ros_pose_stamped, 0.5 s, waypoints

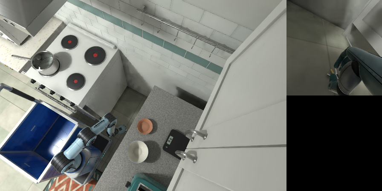R 377 459 49, 1 0 -100, 54 84 0, 10, tips 20 36 128, 21 76 129, 8 52 88, -12 48 78, -25 47 70. Camera 725 363 2174, -15 27 -95, 87 49 0
pose: {position: {x: 0.3769, y: 0.4592, z: 0.0485}, orientation: {x: 0.284, y: 0.959, z: 0.001, w: 0.003}}
gripper: {position: 0.0105}
thumb: {thumb_x: 0.0205, thumb_y: 0.0355, thumb_z: 0.1279}
index: {index_x: 0.0208, index_y: 0.0759, index_z: 0.1292}
middle: {middle_x: 0.0076, middle_y: 0.0517, middle_z: 0.0884}
ring: {ring_x: -0.0115, ring_y: 0.0479, ring_z: 0.0782}
little: {little_x: -0.0250, little_y: 0.0468, little_z: 0.0705}

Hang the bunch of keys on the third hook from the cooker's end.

pose: {position: {x: 0.3793, y: 0.4571, z: 0.0292}, orientation: {x: 0.292, y: 0.956, z: 0.001, w: 0.003}}
gripper: {position: 0.0027}
thumb: {thumb_x: 0.0214, thumb_y: 0.0441, thumb_z: 0.1251}
index: {index_x: 0.0217, index_y: 0.0684, index_z: 0.1265}
middle: {middle_x: 0.0074, middle_y: 0.0517, middle_z: 0.0855}
ring: {ring_x: -0.0115, ring_y: 0.0479, ring_z: 0.0764}
little: {little_x: -0.0253, little_y: 0.0468, little_z: 0.0690}
